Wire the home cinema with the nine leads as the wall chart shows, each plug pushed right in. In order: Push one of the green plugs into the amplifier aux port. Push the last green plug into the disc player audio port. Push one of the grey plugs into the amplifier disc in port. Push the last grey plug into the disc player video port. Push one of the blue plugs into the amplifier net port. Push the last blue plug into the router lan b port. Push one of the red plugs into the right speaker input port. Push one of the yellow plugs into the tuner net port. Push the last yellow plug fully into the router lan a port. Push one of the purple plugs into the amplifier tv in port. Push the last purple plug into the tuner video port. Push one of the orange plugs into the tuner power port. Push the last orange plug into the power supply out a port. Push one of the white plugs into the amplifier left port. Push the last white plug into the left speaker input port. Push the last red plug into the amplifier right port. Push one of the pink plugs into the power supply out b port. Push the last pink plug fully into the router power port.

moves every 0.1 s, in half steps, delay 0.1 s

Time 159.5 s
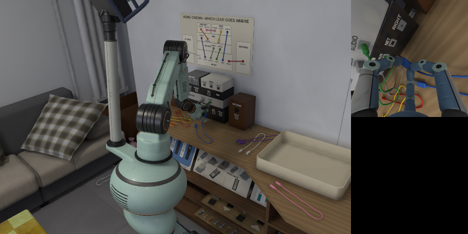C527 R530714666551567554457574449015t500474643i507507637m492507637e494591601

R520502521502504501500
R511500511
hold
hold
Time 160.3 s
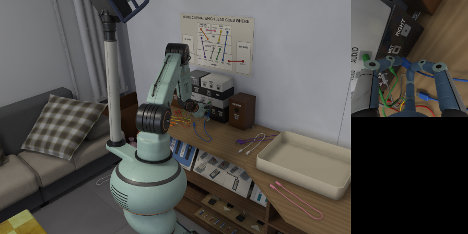C527 R535715671553566554454576453015t500474643i507507637m492507637e495594603

Rt500518494
Rt500522491
Rt500523492i490493492
Rt500523491
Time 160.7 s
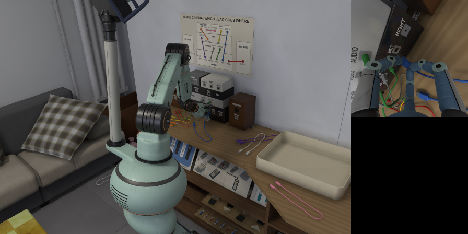C527 R535715671552566554454576453014t500474645i507506636m492506636e495594603

Rt500523491
hold
hold
hold
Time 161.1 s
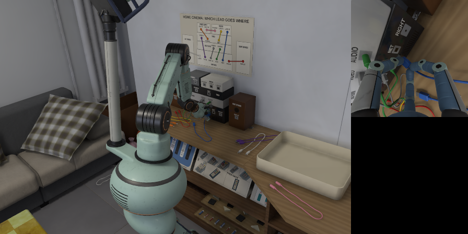C527 R535715671552566554454576453012t500477647i507506636m492506636e495594603

hold
Rt500504499
Rt500506498
Rt500508497
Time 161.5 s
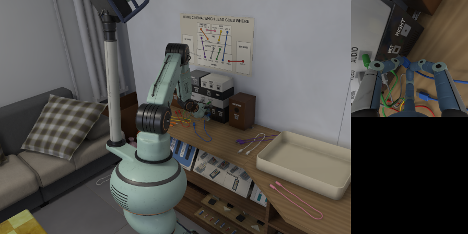C527 R535715671552566554454576453008t500479647i507502635m492502635e495594603

Rt500509496i489497493m510497493
Ri489499493
hold
hold
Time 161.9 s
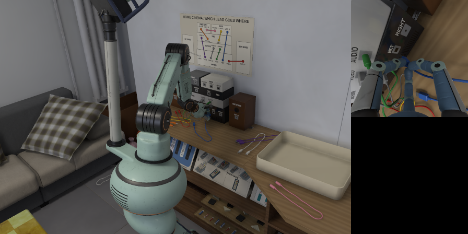C527 R535715671552566554454576453005t500483645i507501635m493502635e495594603

hold
hold
R503502503502504494500
R504502506505508487500
R503502508507510483500
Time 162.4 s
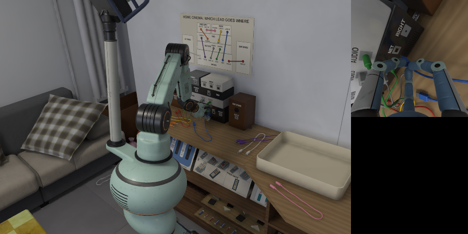C527 R535715671554564554455577454005t500484645i507502636m493502635e495595603

R503502508509512482500
R504502506509512484500
R504502506508510486500
R505502504506508490500
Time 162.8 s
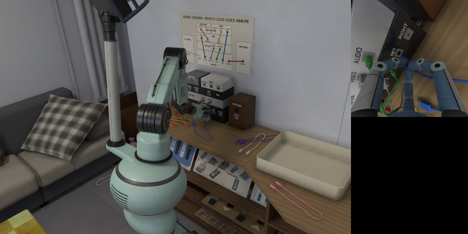C527 R536715673565554553461584462005t500484645i507502636m493502635e492600607

R501502503504506491500
hold
R500502500
hold
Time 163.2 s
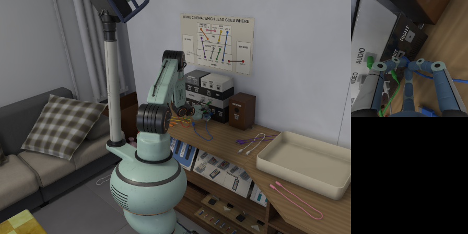C527 R537715673571548551465587466005t500484644i507502636m493502635e490604609

hold
R502498501
hold
R503498503
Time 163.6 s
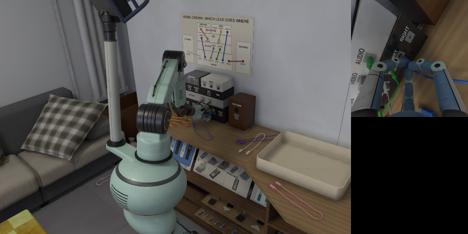C527 R537715673571548551465588466005t500484644i507502636m493502635e490604609

R505500504
R506500507
R506500507
R504500506
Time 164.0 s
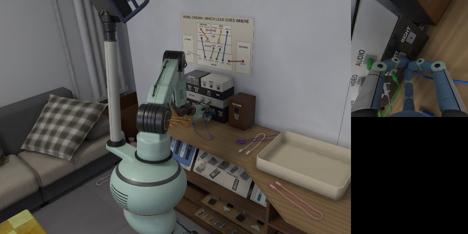C527 R538715675571548551465587466004t500484644i507502636m493502635e491605609

R504498506
R505498504
hold
hold
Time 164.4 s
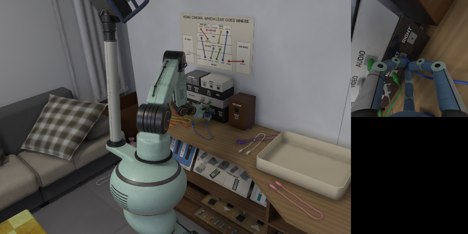C527 R539715675571548551465587466004t500484644i507502636m493502635e491605609

hold
R504500506
R509500510
R511498511
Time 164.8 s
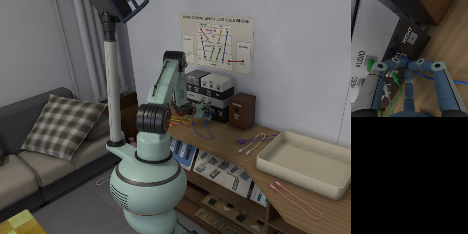C527 R539715676571548551465587466004t500484644i507502636m493503635e491605609

R513498512
R514498514
R513500512
R510498508
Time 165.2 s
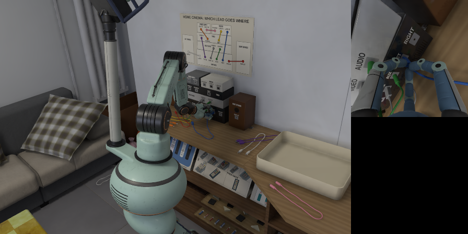C527 R540715677571548551465587466005t500485644i508503635m493504635e492605609

Rt500495499
Rt500489500
Rt500489500
R510498508t500509491i500501497m500501498
Rt500505489i510507496m490507497
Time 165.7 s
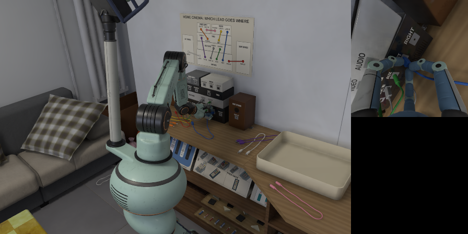C527 R540715677571548551465587466011t500476643i508503635m493504634e492605609

R506498507i511508496m488507497
R493492495i511507498
R478480485502502501500i504502501m496502501
R469472476508510507500i500499502m500500501
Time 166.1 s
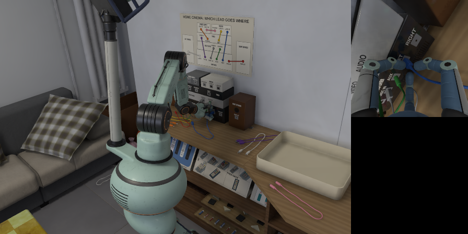C527 R540713677571548551465587467024t500481633i518511631m482511631e491603609

R465474475514518514500m502499501
R471480482520526521500
R477486486524532525500
R483492489526536526500i499500500
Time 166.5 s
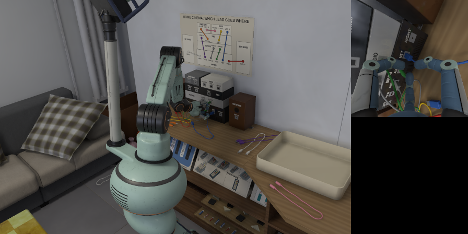C527 R534708673572550547453586480023t500481633i517510633m483510632e487598607

R487494490528538527500
R488496493528536527500
R490498494529536525500
R491498494527538524500
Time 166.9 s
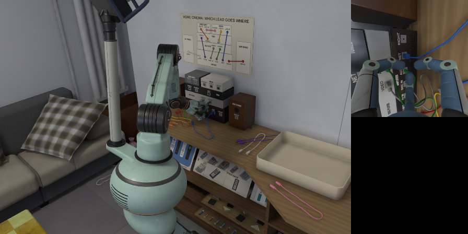C527 R531707670573556539436576513022t500481633i517510633m484510632e484595606

R491498494527538524500
R491498494527536524500
R493500495527536524500
R493500495528538522500
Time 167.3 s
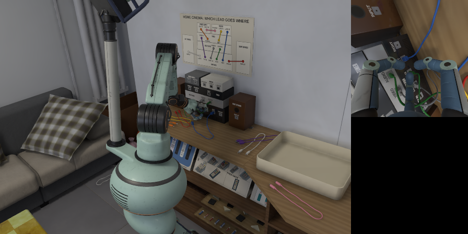C527 R529707668573561531432558546022t500481633i517510633m484510632e483593606

R493500495528538522500
R493500495526538521500
R496500494526540521500m499499501
R495500496526540521500
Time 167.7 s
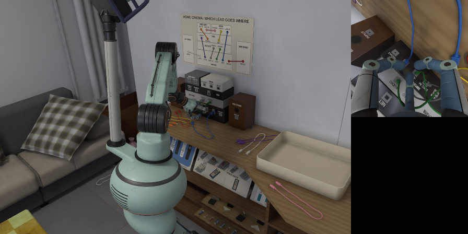C527 R527707667570567524442534574022t500481633i517510633m484510632e482592605

R495500496526540521500
R495500496526540521500
R493500495527540519500
R493500495527540519500m501500499
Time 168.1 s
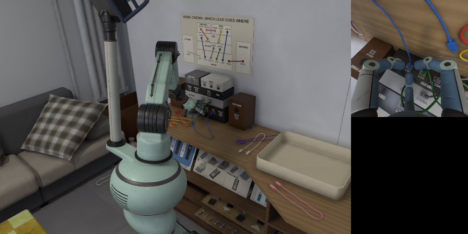C527 R526708666565574517464510593022t500481633i517510633m483509633e483591604

R493500495524542521500
R496500494524542521500
R496500494525542519500
R495500496523542518500
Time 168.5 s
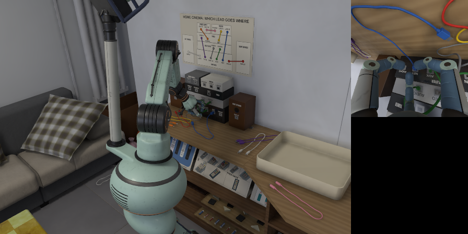C527 R524708665558580513495488599022t500481633i517510633m484509632e484589603

R495500496523542518500
R496500494523544518500
R494502493523544518500
R493502495521544517500
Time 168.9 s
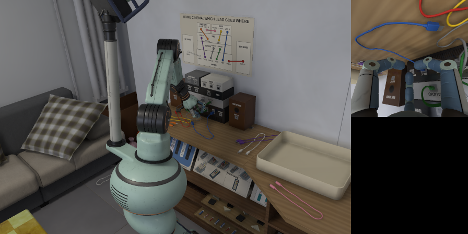C527 R523708664551585510529472591022t500481633i517510633m484509632e485588602

R493502495518544518500
R495500496518544518500
R495500496519546516500
R495500496519546516500
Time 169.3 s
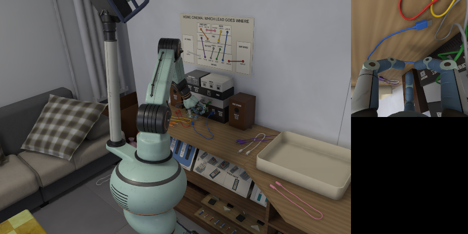C527 R521709663542590507561466571022t500481633i517510633m484509632e487587601

R495500496519544516500
R494500493517546518500
R494500493517546518500
R496500494515546517500
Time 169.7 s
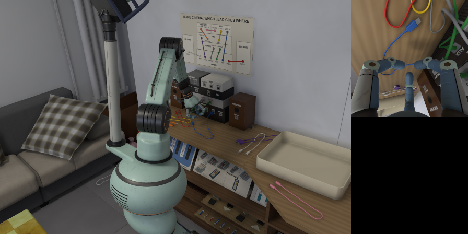C527 R519709661532594507587467536022t500481633i517510633m484509632e490585599

R494502493515548517500
R493502495516548515500
R496500494514546514500
R496500494513548516500
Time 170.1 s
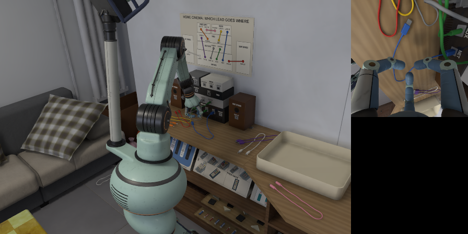C527 R518709660525597508597475504022t500481633i517510633m484509632e491584598

R495500496512548518500
R495502496511548515500
R494502493511548515500
R494502493510548517500
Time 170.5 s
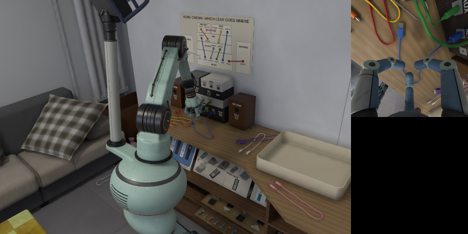C527 R517709659516598509593488466022t500481633i517510633m484509632e493583596

R496502494508548516500
R496504494508548516500
R494504493508548516500
R493506495507548516500
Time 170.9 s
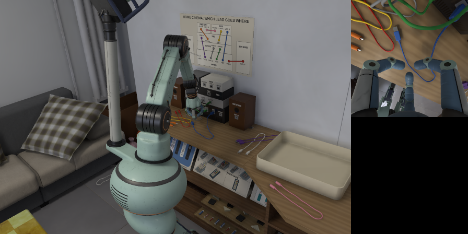C527 R516710658508599512576502435022t500481633i517510633m484509632e495583595

R493506495507548516500
R493508495507548516500
R496508494505546513500
R496512494504542512500
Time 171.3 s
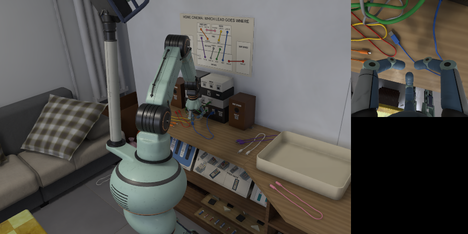C527 R514711657501599516542514410022t500481633i517510633m484509632e497582594

R495516496504536512500
R497522497503528510500
R497528497501522507500
R498532499
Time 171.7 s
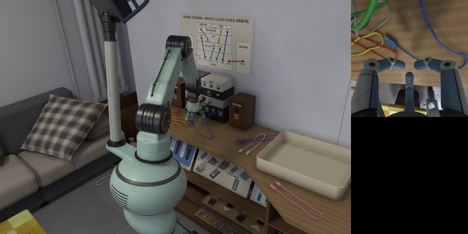C527 R513714656498598518519518404022t500481633i517510633m484509632e498584594

R500530500502504501500
R500520500
R499506497500500500500
hold
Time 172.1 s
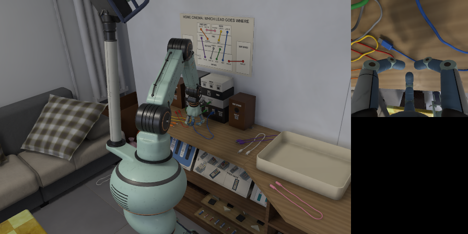C527 R513721656498598519513519403022t500481633i517510633m484509632e499587597

R500500500
Rt500488505
Rt500476509
Rt500476508
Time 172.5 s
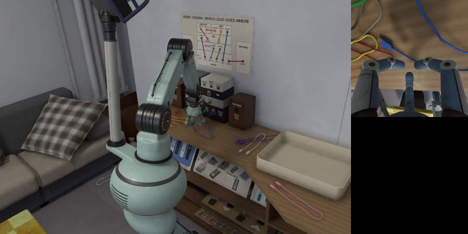C527 R513720656498598519513519403023t500479634i517510633m484509632e499587597

Rt500481504
hold
hold
Rt500499500
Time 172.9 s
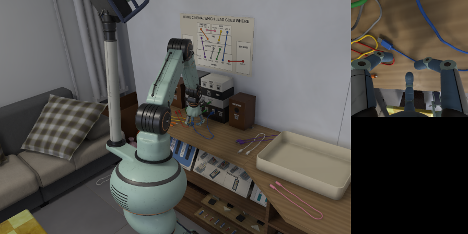C527 R513720656498598519513519403041t500452642i517510633m484509632e499587597

hold
Rt500501499
Rt500501499
Rt500501499
Rt500501499
hold
R500502500
R501514503
R501526507
R501534507
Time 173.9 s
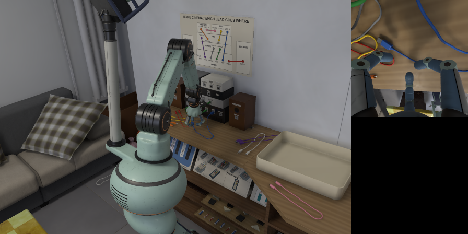C527 R513722656498598519513519403040t500453640i517510633m484509632e499588597

R502534505
R500528500
R500518500
hold
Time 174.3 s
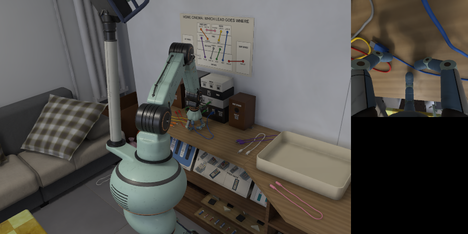C527 R513729657497598519514519403040t500453640i517510633m484509632e500594601

R500504500t500502498
Rt500499498
Rt500497498
Rt500496497
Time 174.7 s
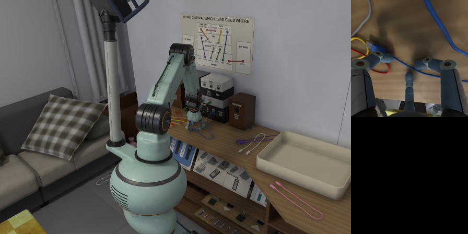C527 R513730657498598519514519403039t500454638i517510633m484509632e500594601

Rt500500499i494496502m506497502
Rt500502502i493496502m507496502
Ri493496502m507496502
Rt500501503i493496501m507496501
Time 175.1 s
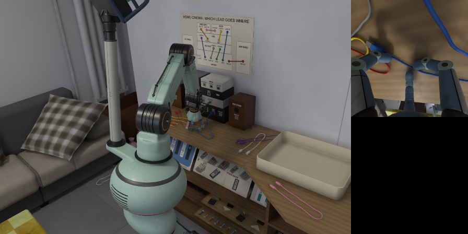C527 R513729657498598519514519403035t500453637i513507634m487507634e500594601

Rt500500502i493496501m507496501
Ri492496500m508496500
Rt500499501i492496498m508496498
Rt500499501
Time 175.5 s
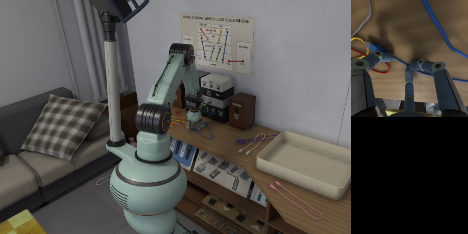C527 R513729657498598519514519403025t500453640i507503636m493503636e500594601

Rt500499501i493498497m507499497
hold
hold
R502504486500490500500
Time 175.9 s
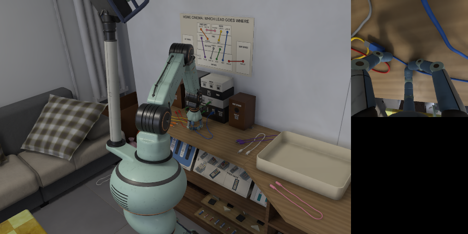C527 R513729657498598519514519403024t500452641i506501637m494501637e500594601

R504504469500480500500
R506504453499472502500t500498502
R507504445499466502500
R508504443500464500500t500498502i493501497
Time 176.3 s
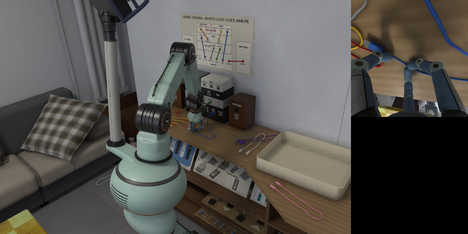C527 R514729651495598519526519405025t500451642i506500637m494500637e502592599

R509504441500464500500m507502497
R507502445498468499500m507501497
R506502453497470501500t500497501i493501497m508499498
R506504459497474501500t500496501i493500497
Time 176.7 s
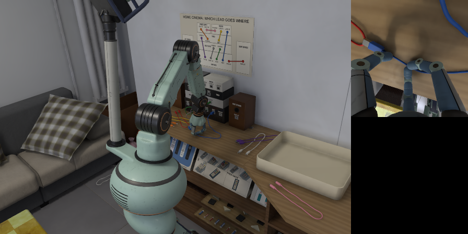C527 R515729640491598517549520415024t500452643i506500637m494500637e506589594

R505504467498482499500t500494502
R501502481498490499500t500494502
Rt500493502m507500497
Rt500491502i492501497
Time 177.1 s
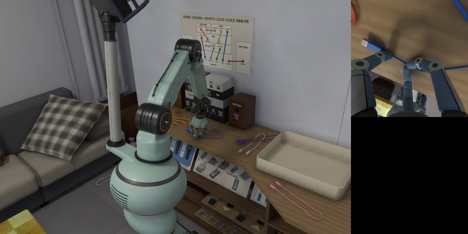C527 R516729633488598516560520422025t500451644i507498638m495497638e508588592

R499504497t500489502
Rt500492501i502508496m505503495
Rt500501501i509513495
R496502498t500502501
